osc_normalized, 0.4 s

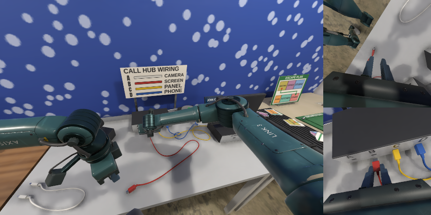R 595 -42 35, 58 0 -82, 0 -100 0, 19. L 324 93 141, 4 -8 -100, 92 40 0, 21. Base. Camera 117 -18 503, 83 -17 -53, -20 -98 0

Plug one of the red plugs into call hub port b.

[0.025, 0.009, 0.019, 0.000, 0.000, 0.000, 1.00, 0.000, 0.000, 0.000, 0.000, 0.000, 0.000, 0.62, 0.000, 0.000, 0.000]
